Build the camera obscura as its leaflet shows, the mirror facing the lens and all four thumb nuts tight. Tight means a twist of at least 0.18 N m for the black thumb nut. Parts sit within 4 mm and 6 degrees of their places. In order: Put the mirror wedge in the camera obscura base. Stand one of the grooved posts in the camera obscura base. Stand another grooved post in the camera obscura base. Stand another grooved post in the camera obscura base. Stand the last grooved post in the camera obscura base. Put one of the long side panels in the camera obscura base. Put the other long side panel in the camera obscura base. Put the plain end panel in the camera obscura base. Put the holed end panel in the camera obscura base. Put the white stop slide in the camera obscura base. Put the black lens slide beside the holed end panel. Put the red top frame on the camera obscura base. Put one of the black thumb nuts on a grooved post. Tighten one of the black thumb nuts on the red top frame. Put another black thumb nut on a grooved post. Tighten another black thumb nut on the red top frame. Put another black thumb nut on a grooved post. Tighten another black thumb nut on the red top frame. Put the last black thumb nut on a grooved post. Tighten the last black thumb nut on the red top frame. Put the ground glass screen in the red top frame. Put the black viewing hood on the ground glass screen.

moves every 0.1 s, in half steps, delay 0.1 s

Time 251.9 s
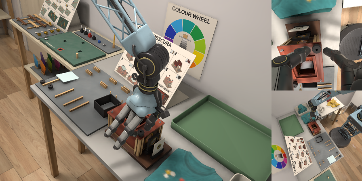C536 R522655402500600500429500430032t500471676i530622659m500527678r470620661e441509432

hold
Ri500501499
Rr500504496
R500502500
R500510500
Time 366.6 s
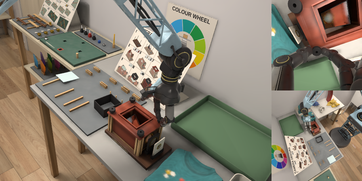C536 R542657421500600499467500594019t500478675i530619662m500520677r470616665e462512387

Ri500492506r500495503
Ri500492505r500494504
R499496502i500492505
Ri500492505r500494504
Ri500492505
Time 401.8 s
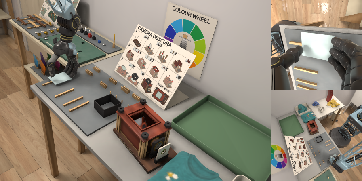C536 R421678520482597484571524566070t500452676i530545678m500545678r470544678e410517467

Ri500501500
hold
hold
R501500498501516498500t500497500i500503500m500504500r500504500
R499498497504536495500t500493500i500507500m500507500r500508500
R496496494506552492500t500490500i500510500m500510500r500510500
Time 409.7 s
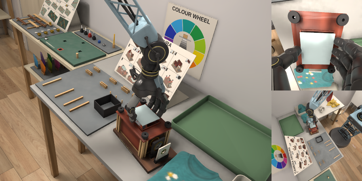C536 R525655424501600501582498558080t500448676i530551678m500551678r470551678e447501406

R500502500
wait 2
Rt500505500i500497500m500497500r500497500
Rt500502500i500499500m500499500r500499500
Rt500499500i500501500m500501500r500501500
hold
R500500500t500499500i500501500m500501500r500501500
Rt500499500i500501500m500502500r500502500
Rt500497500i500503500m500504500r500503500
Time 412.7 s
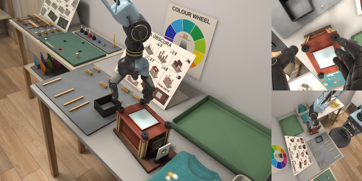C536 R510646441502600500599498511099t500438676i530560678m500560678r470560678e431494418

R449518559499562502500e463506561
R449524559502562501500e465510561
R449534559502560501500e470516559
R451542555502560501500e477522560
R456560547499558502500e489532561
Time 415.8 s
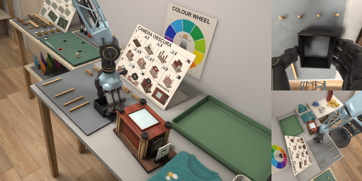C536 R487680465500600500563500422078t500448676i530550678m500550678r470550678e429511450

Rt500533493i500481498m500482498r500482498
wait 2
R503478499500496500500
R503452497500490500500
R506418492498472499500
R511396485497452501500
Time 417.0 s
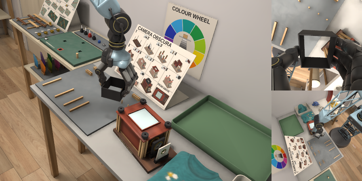C536 R498645454502600498598498482078t500449676i530550678m500550678r470550678e421492428

R567462430496434498500
R573478425496434498500
R576492419499434497500
R576508417499438497500
R572524424499446497500
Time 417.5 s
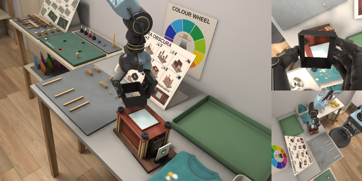C536 R517640433505600498590496542078t500449676i530550678m500550678r470550678e432492412

R553534447499464497500
R532534466501482498500
R513520486
hold
hold
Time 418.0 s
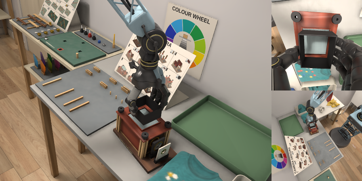C536 R526647424506600499581496558078t500449676i530550678m500550678r470550678e441497407

hold
hold
R499504497
R499508497
R499512497500498500500
R501510498
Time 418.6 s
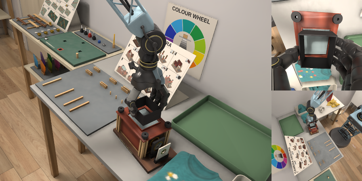C536 R525648424506600499581495558078t500449676i530550678m500550678r470550678e441497407

R501508498
R501508498
R498506499
R498504499
R494502499
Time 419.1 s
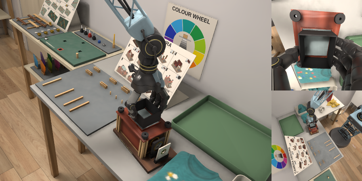C536 R525650424506600499581495558078t500449676i530550678m500550678r470550678e442498407

R491502501
R495502502501500503500
R498502499500500504500t500527495m500484498r500484498
R501504498501500507500t500525496i500483498m500484498r500485498
R501504498501500507500t500524496m500485498
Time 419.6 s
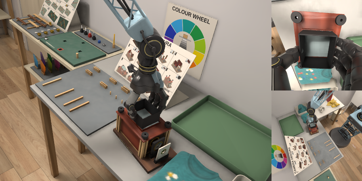C536 R525651424505600500581496558076t500450676i530549678m500549678r470549678e443498407

R501506498499500506500i500483498
R501506498499500506500t500527495i500482498m500484498r500484498
Rt500529494m500483498r500483498
Rt500530494i500481497
Rm500482498r500482498
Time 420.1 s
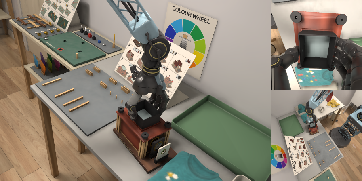C536 R525652424500600500581500558078t500449676i530550678m500550678r470550678e446500406

Rt500531494
Rt500524496i500485498m500486498r500486498
R500500500t500508500i500495500m500495500r500495500
Rt500499500i500500501m500501500r500501500
Ri500501500
Rm500501500r500501500
Rt500499500i500501500
Rt500498500i500503500m500503500r500503500
Rt500493500i500507500m500507500r500507500
Rt500490500i500509500m500510500r500510500
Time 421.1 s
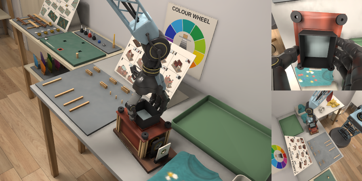C536 R525652424500600500581500558087t500445676i530555679m500554678r470554678e446500406

Rt500492500i500506500m500507500r500507500
Rt500496500m500503500r500503500
hold
hold
R500502500
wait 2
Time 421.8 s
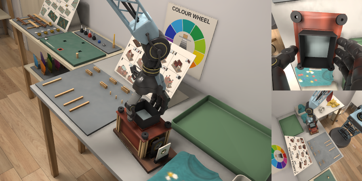C536 R525652424500600500581500558100t500438676i530560679m500561678r470561678e446501406

hold
R498498499
R500494500
R500476500
R498454499
R496422500
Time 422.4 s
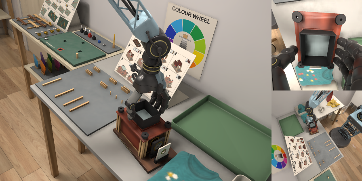C536 R525647424500600500581500558100t500438676i530560679m500561678r470561678e443498405

R488400503
R463398510
R439414515
R439452515
R454486511
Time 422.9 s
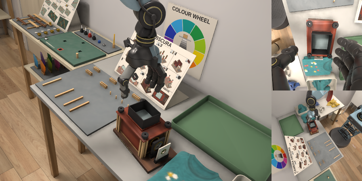C536 R514625426501600500581499558100t500438676i530560679m500561678r470561678e425486402

R476504505
hold
hold
hold
hold
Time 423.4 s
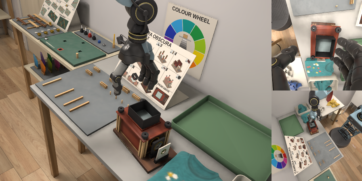C536 R511625427500600500581500558100t500438676i530560679m500561678r470561678e423485402

hold
hold
hold
hold
hold
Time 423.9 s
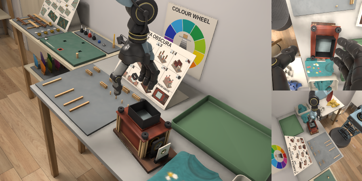C536 R511625427500600500581500558100t500438676i530560679m500561678r470561678e424485402

hold
hold
hold
hold
hold
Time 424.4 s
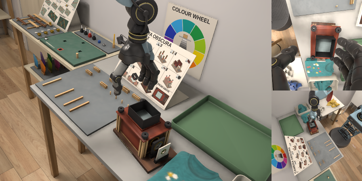C536 R511625427500600500581500558100t500438676i530560679m500561678r470561678e424485402

done
